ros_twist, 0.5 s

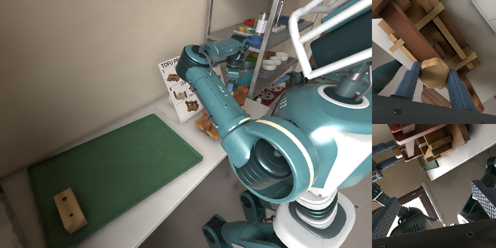R 307 -316 976, 15 94 -32, -20 -29 -94, 110. L 426 -100 1001, 0 0 -100, 68 -74 0, 41. Base. Camera -54 525 1448, 59 -48 -64, -61 -79 3

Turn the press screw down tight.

right_twist: {linear: {x: 0.000, y: 0.000, z: 0.000}, angular: {x: 0.00, y: 0.00, z: 0.00}}
right_gripper: {position: 0.110}
left_twist: {linear: {x: 0.000, y: -0.003, z: -0.002}, angular: {x: 0.00, y: 0.00, z: -2.03}}
left_gripper: {position: 0.036}
cmd_vel: {linear: {x: 0.000, y: 0.000}, angular: {z: 0.000}}
